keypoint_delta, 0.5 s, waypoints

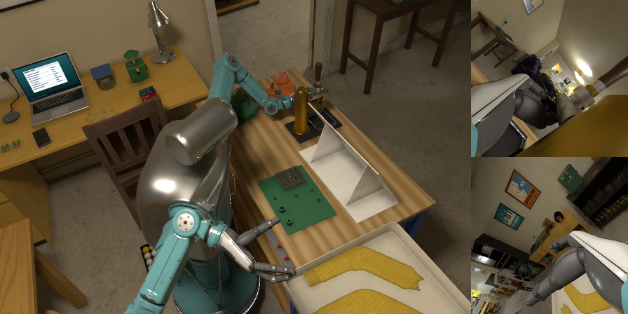R 20 742 407, 98 -1 19, 19 29 -94, 96, tips 15 -12 123, 21 106 124, 4 106 125. L 255 1060 1299, 81 -16 -56, -57 -1 -82, 8, tips 16 -30 124, 16 -60 125, 6 -45 63. Base. Camera 1223, -8 73 68, 99 11 0

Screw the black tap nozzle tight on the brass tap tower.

R500500500501500500501500500 L538500534416499438445498430t500506500i500493500m500500502 B500500500
